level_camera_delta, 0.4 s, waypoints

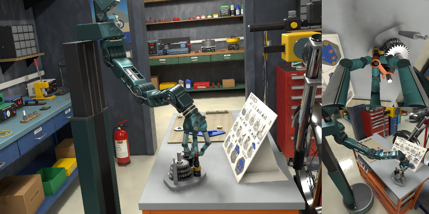R 98 513 1288, 0 100 0, -85 0 52, 20, tips 0 -19 151, 17 10 151, -15 9 151. Base. Camera 633, -2 24 97, 100 9 0

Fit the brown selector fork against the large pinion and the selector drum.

R498500500500500500485t501519490i474482481m524491485 B500500500
